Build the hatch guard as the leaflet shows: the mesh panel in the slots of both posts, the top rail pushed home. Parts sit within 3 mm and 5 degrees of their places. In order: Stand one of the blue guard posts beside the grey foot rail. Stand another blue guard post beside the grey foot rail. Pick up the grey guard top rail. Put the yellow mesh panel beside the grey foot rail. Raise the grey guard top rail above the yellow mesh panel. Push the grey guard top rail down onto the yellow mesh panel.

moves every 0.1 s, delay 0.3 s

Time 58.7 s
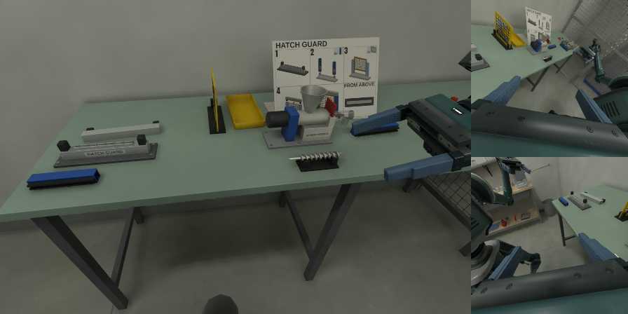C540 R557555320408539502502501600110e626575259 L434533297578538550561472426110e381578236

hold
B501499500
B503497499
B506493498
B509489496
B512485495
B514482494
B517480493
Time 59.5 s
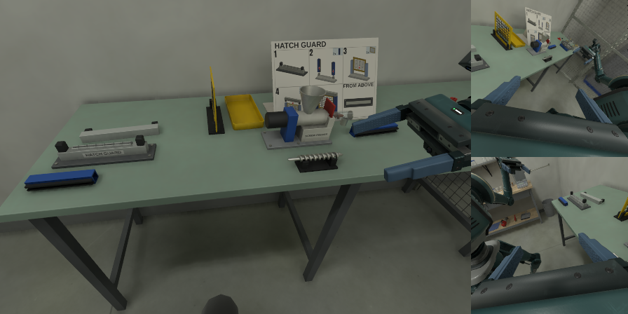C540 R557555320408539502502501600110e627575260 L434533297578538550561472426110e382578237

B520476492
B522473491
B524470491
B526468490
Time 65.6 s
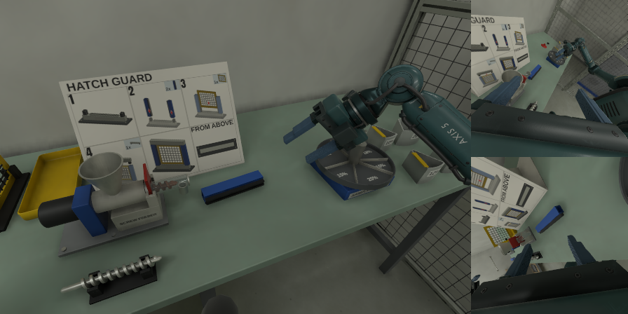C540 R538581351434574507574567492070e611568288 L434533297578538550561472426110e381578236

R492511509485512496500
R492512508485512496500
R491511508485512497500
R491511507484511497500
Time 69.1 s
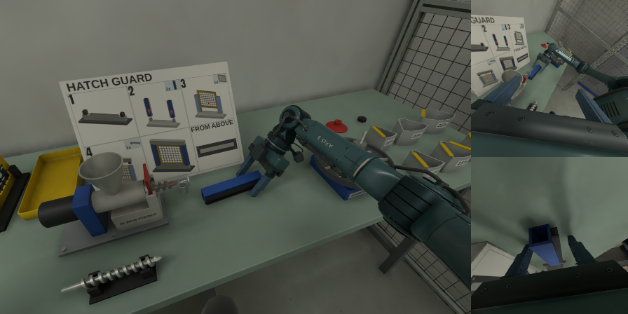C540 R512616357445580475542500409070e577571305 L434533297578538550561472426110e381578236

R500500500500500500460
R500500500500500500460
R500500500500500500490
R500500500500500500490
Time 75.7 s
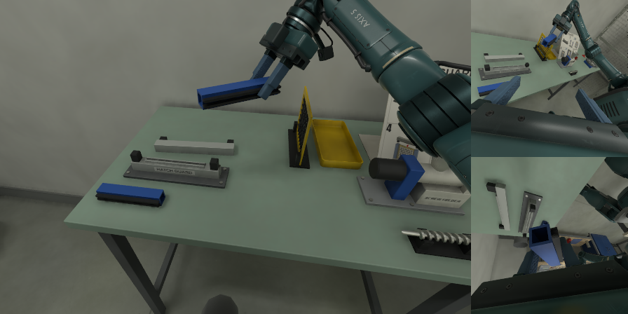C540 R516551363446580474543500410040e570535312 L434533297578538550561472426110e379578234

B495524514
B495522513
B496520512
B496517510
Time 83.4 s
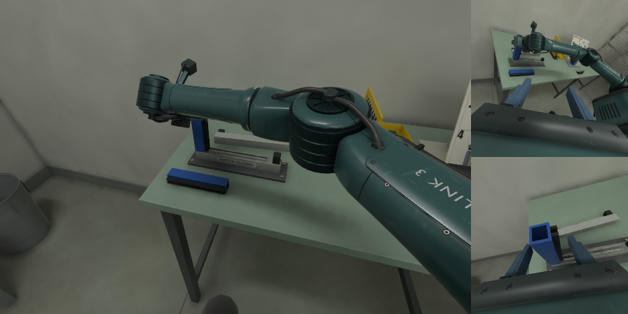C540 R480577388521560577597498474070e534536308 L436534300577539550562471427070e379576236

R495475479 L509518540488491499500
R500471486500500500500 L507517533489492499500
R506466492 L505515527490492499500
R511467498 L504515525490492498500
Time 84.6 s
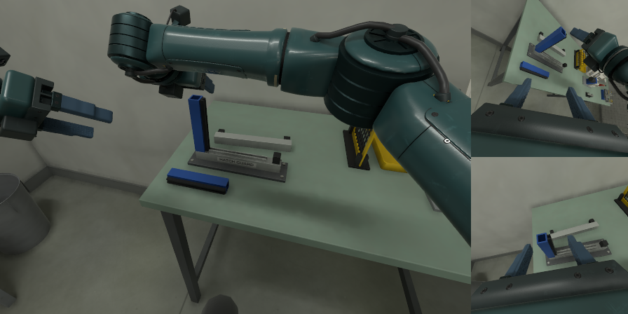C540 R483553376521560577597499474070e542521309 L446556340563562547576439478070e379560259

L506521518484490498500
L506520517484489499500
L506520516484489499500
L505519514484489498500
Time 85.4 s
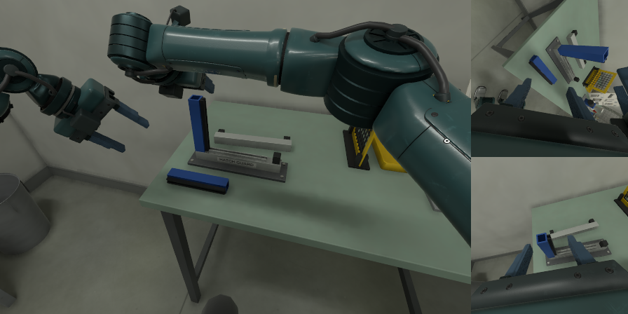C540 R483553376522560577597499474070e542522309 L452573355555578530571438532070e391563278

L506519509485489498500
L506518508485490498500
L506518507484490498500
L506518506484489499500
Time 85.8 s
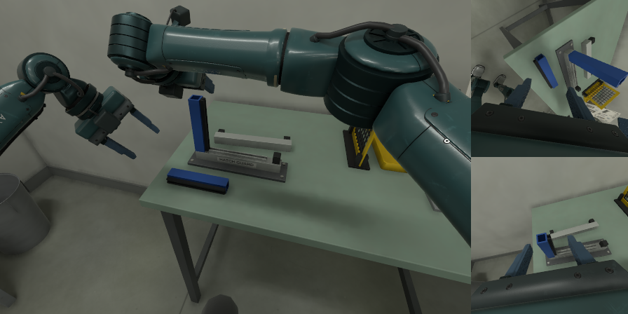C540 R483553376521560577597499474070e542522309 L454581359553583519563447556070e398563285

L505518506484489499500
L506518505484489498500
L506517504484490498500
L506517503485490498500
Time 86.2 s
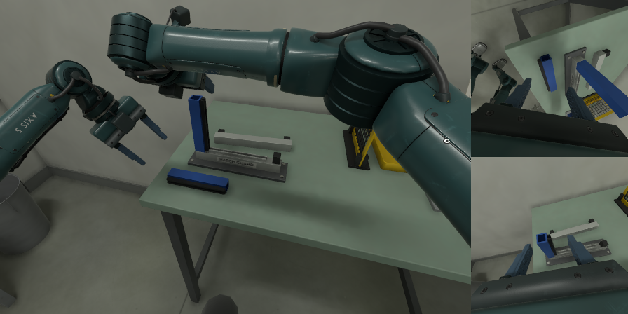C540 R483553376522560577597499474070e542522309 L457589362553585507552461576070e404563290

L506517503484489498500
L506517502484489499500
L506515502486490499500
L505513501488492499500
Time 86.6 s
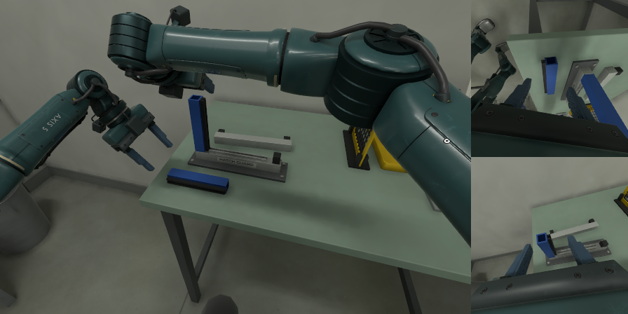C540 R483553376521560577597499474070e542522309 L459596363555583495539480590070e411563295

L504511501489493499500
L503507501493495499500
hold
hold
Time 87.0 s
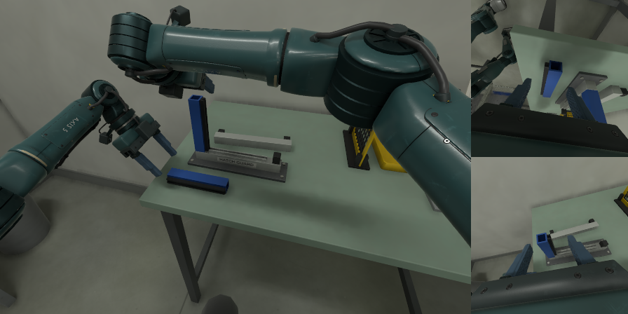C540 R483553376522560577597499474070e542522309 L462602364558580486528497596070e418563298

L500500500500500500500
hold
hold
L507508499
L514516498500501500500
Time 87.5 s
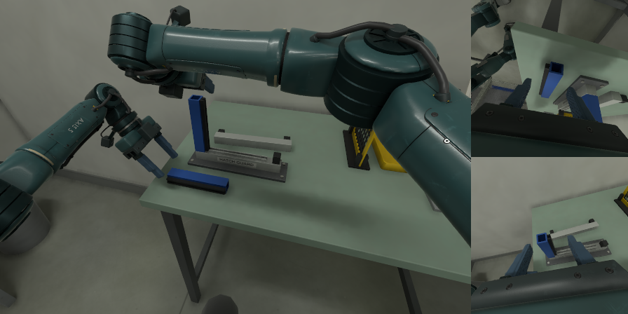C540 R483553376521560577597499474070e542522309 L462602364559580485525500597070e419563298

L519521497
L518521497
L516521496
L513518497
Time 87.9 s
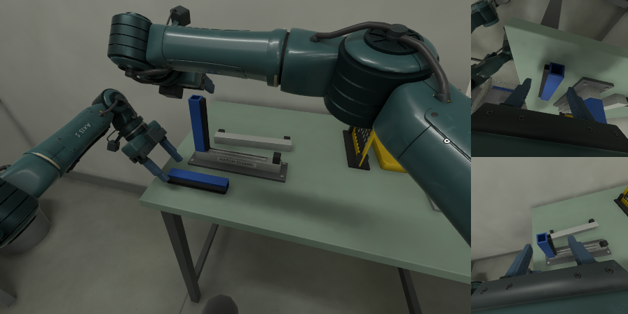C540 R483553376521560577597499474070e542522309 L467608363558580484526500596070e421565298

L507510498
hold
L500500500
hold
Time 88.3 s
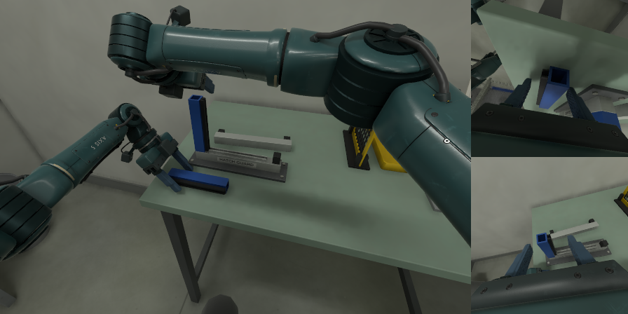C540 R483553376521560577597499474070e542522309 L472615362558580484526500597070e423569298

L500500500500501500460
L500500500500501500460
L500500500500500500460
L500500500500500500460
L500500500500500500460
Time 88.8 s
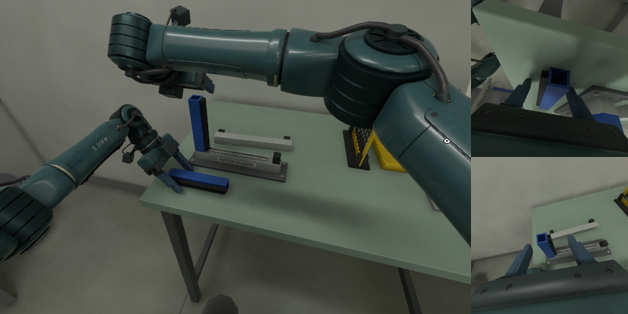C540 R483553376521560577597499474070e542522309 L472615362558580484527500596061e424569298

L500500500500500500460
L500500500500500500490
L500500500500500500490
R502500500 L500497500500500500490
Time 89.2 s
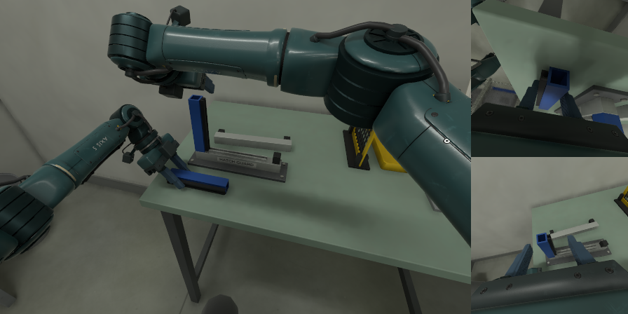C540 R483553376521560577597499474070e542522309 L472615362558580484527500596040e424569298

R513499499 L500485500
R527499498 L501471500
R539499497 L503465501504503502500
R545500496 L504466502508507504500
R547500495 L507472503511510506500
R548500495 L511476503513511507500
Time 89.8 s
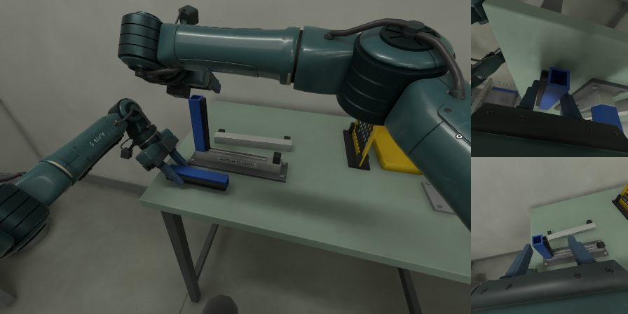C540 R490553375521560577597499474070e553521310 L473607362558580484527499596040e421566298

R548500496 L514478503514511508500
R549500496 L516478504514512508500
R549500496 L518478505514512507500
R549500495 L521478505514512507500
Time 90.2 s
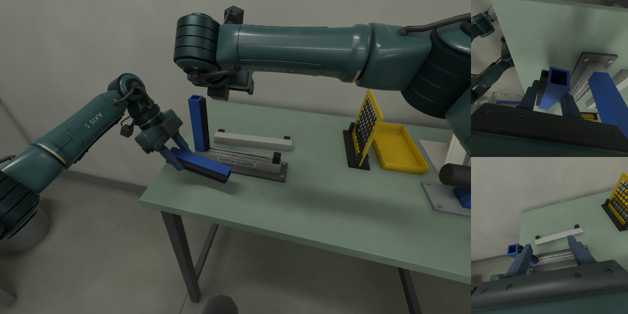C540 R510553373521560577597499474070e573520310 L476596363548587491541487590040e421561300

R548500495 L522479505514512508500
R548499496 L524479505514512508500
R548500496 L525479505514511508500
R548500496 L525479505514511508500
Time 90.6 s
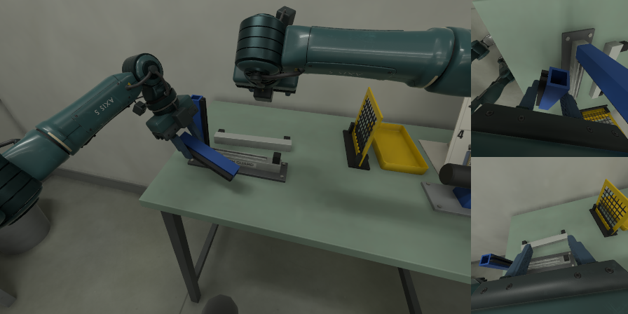C540 R530553371521560577597499474070e592521305 L484587365537593503558475577040e425555303

R547500495e538503474 L526480506514512508500
R547500495501500500500e537503471 L528481506514512507500
R548500496 L529482506514512508500
R546500496 L528482506514512508500
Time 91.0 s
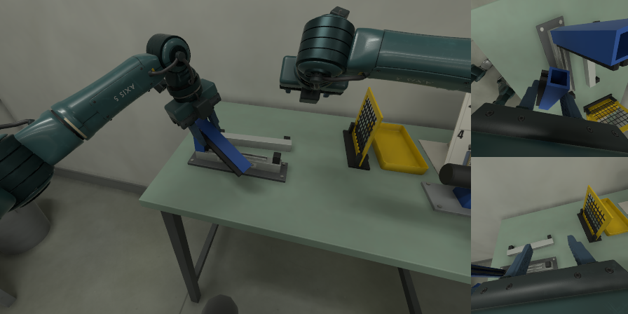C540 R550553369521560577597499474070e609523295 L494579367527595518573468560040e431549305

R537500497 L528484506514512508500
R527500497 L527485506514511508500
R515499498 L527487506514511508500
L527488506514512508500
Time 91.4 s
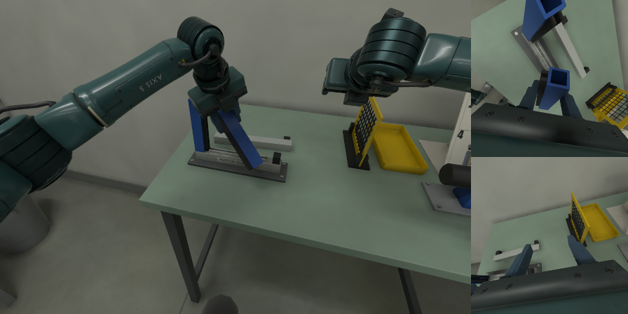C540 R569553367521560577597499475070e622527283 L506572369520592533586467539040e439543307

L526490505515512508500
L524491505515512508500
R500500500 L524493505514512508500
L522496505514512508500
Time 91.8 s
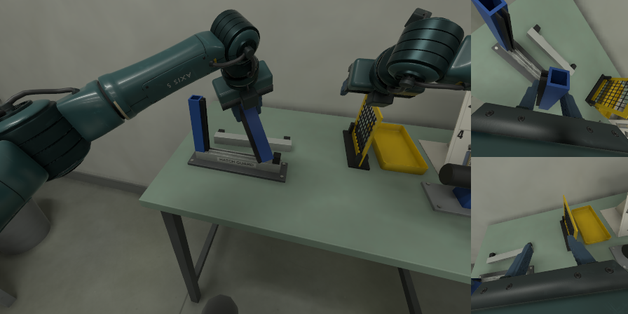C540 R575553367521560577597499475070e624527280 L518567372516586549594472518040e447539308

L520498504514512508500
L519500503514512508500
L516502503514512508500
L513504503514511508500
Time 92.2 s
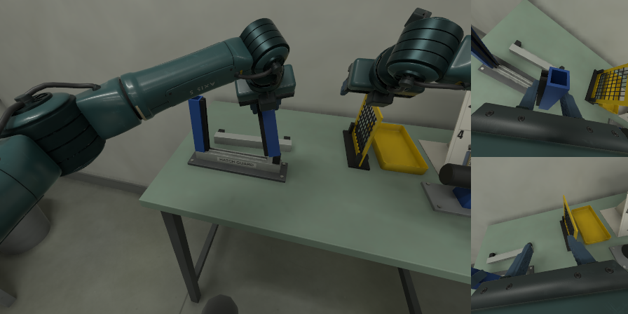C540 R575553367521560577597499475070e624527280 L527565374517576563598482496040e451538308

L509505502511509506500
L506505501508507505500
R500500500
hold
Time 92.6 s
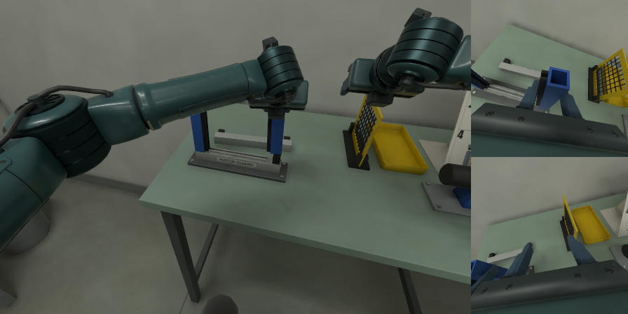C540 R575553367521560577597499474070e624527280 L534566375520564575597495478040e452539308

L499499500500500500500
hold
L500500500
L502501497500500499500
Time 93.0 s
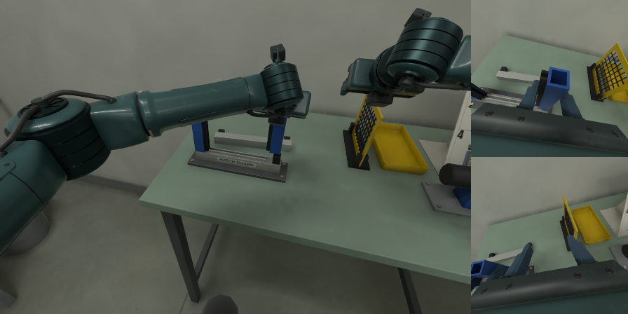C540 R575553367521560577597499475070e624527280 L535568375521560577596500473040e452540308

L504502495501501498500
L503504496
L501506500
L501507502
L501508502
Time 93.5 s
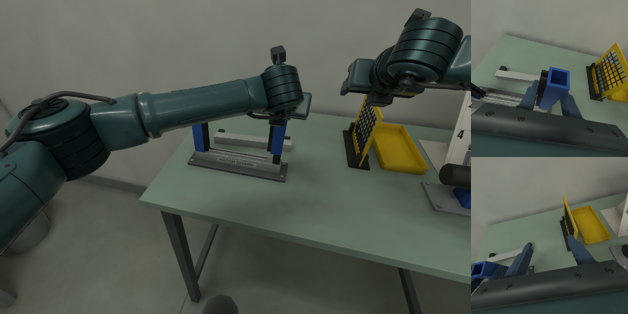C540 R575553367521560577597499475070e624527280 L536568374523560577596498473040e452541308

L501508500
L500507499
L500505499
hold
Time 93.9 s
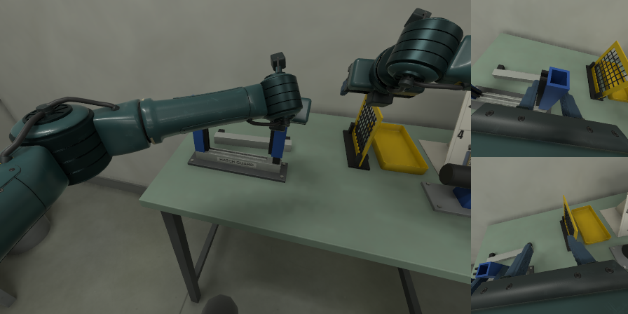C540 R575553367521560577597499475070e624527280 L536572375523560577596498473040e452543308

hold
hold
L500505500
L500510500
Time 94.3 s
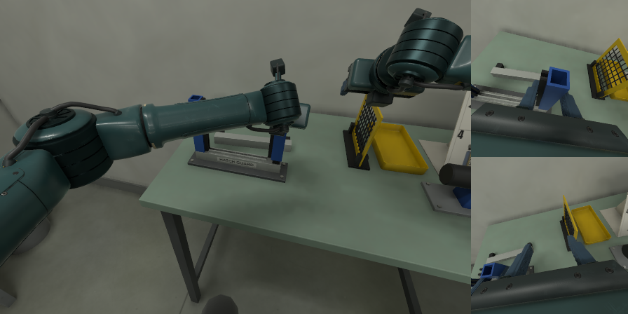C540 R575553367521560577597499475070e624527280 L536573374523559577596498473040e452543307

L500512500
L500508500
L500505499
hold
hold
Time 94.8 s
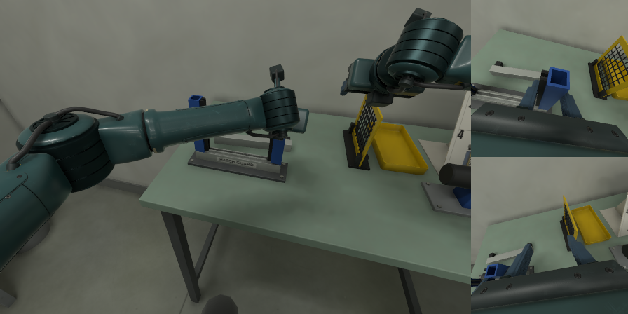C540 R575553367521560577597499475070e624527280 L536577375523560577596498473040e452546307

hold
L500503500499500500530
hold
hold
hold
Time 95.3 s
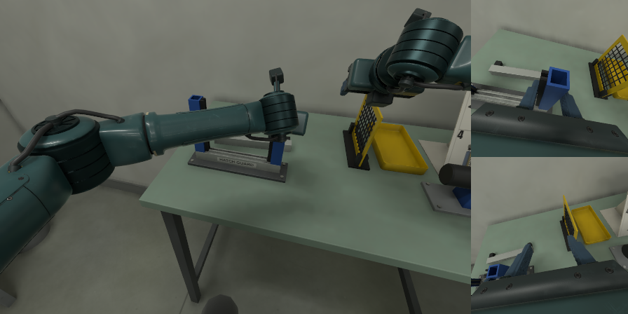C540 R575553367521560577597499475070e624527280 L536577375523559577596498473040e452546307

hold
hold
L499496496
L496490488
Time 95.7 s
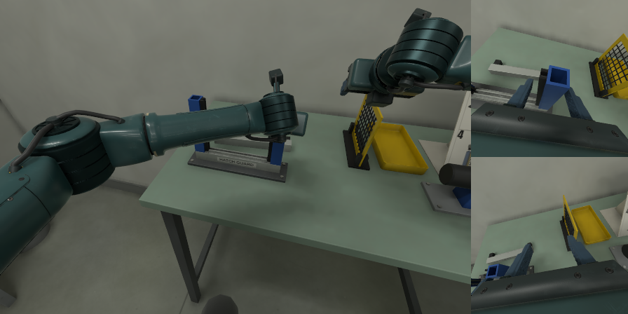C540 R575553367521560577597499475070e624527280 L536578374523560577596498473070e452546307

L494483480
L493479474
L493477475
L495477480
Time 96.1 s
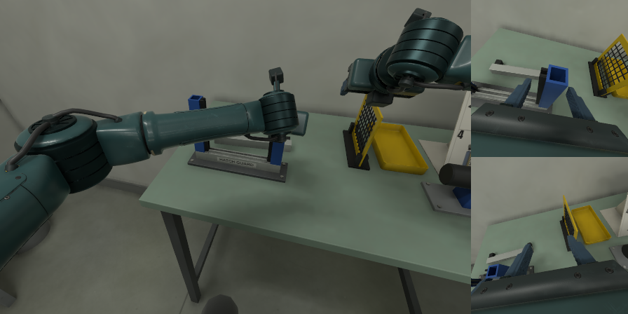C540 R575553367521560577597499475070e624527280 L535576371523560577596498473070e449544308

L499473487
L505466493
L508468498
L510475502
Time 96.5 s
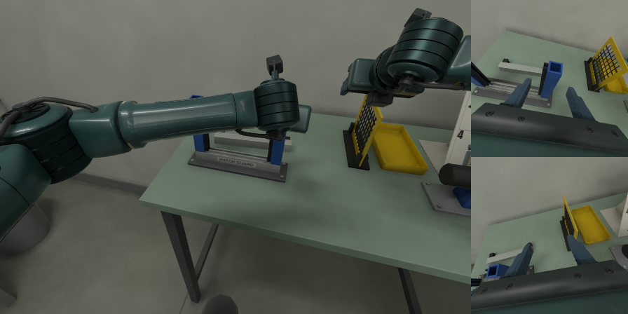C540 R575553367521560577597499475070e624527280 L532566362523559577596498473070e446539308

L508485503
hold
hold
hold
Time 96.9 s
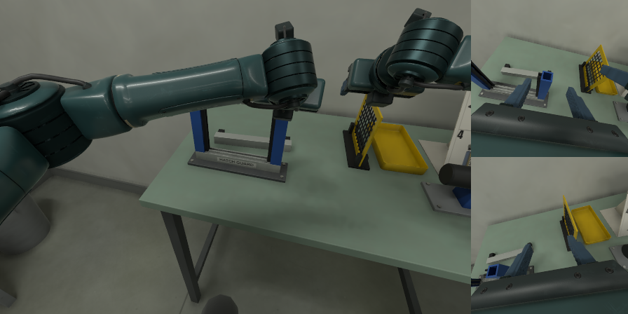C540 R575553367521560577597499474070e624527280 L535554361523560577596498472070e450534308

B503501496
B514504485
B528508470
B542511456
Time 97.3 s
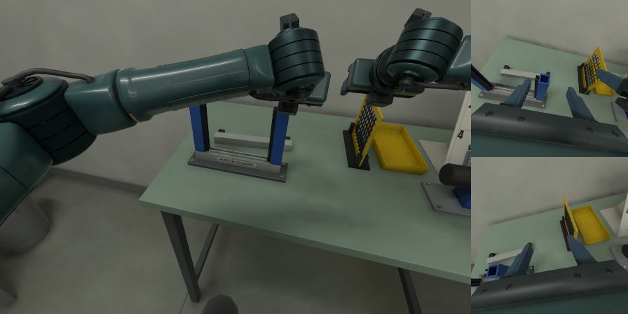C540 R575553367521560577597499475070e624527281 L536553361523560577596498472070e450534308

B552513445
B557514439
B558514438
B553514443
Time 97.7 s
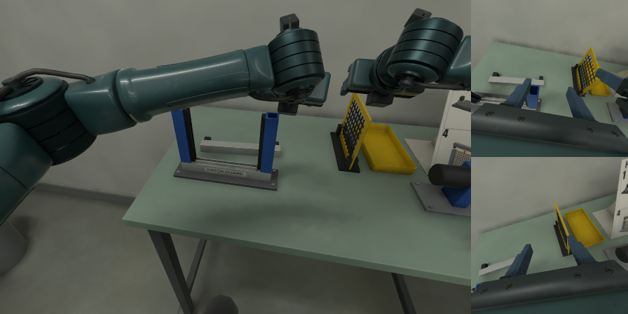C540 R575553367521560577597499475070e624527280 L536553361523560577596498473070e450534308

B545512452
B533509465
B518504481
hold
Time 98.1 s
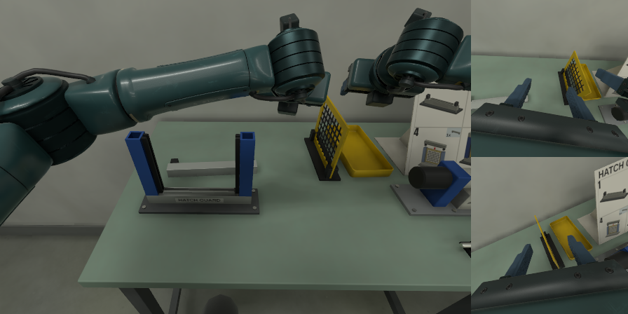C540 R575553367521560577597499475070e624527280 L536554361523560577596498473070e450533307

hold
hold
hold
hold
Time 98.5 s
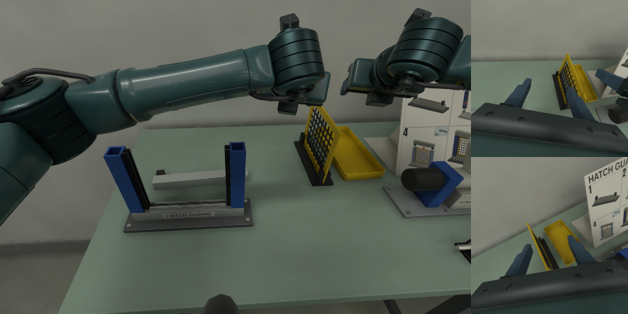C540 R575553367521560577597499475070e624527280 L536553361523560577596498472070e450534308

hold
hold
L490500500499505501500
L478500500498510502500
L464501501497515503500
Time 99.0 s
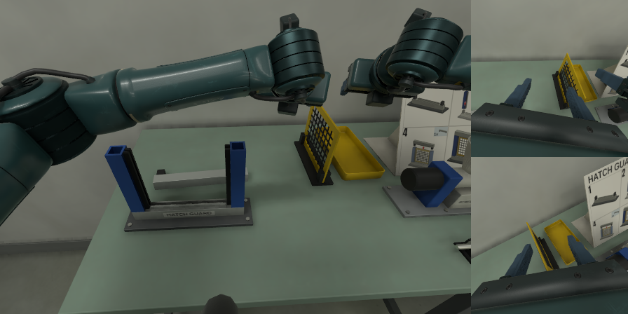C540 R575553367521560577597499475070e624527280 L536553361523560577596498472070e450534308

L456503500496518504500
L450507500496519504500
L448511500496519504500
L447514500496518504500
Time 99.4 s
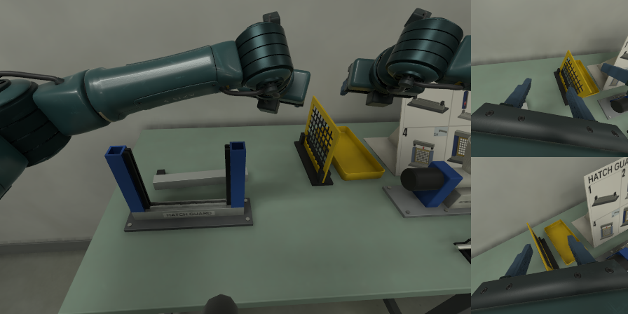C540 R575553367521560577597499475070e624527280 L525553362533562571590501457070e432535306

L449516499497518504500
L452519499497517504500
L455521500497516503500
L456524500497515503500
